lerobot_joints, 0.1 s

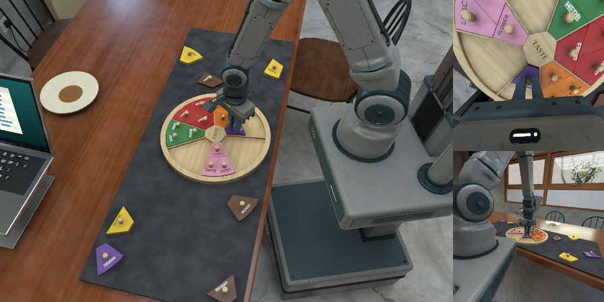R joints 28 28 5 134 -7 19 -51, 389 -141 774, 0 0 -100, 57 -82 0, 11. Torso joints 449. Base. Camera 499 556 1661, -7 -56 -82, -99 13 -1
{"j1.pos": 27.6, "j2.pos": 27.9, "j3.pos": 5.0, "j4.pos": 133.7, "j5.pos": -7.5, "j6.pos": 18.6, "j7.pos": -51.0, "grip.pos": 10, "t1.pos": 448.9, "forward.pos": 0.0, "left.pos": 0.0, "turn_left.pos": 0.0}

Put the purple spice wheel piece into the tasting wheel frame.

{"j1.pos": 27.2, "j2.pos": 28.4, "j3.pos": 4.9, "j4.pos": 133.3, "j5.pos": -7.5, "j6.pos": 18.4, "j7.pos": -50.7, "grip.pos": 0, "t1.pos": 448.9, "forward.pos": 0.0, "left.pos": 0.0, "turn_left.pos": 0.0}
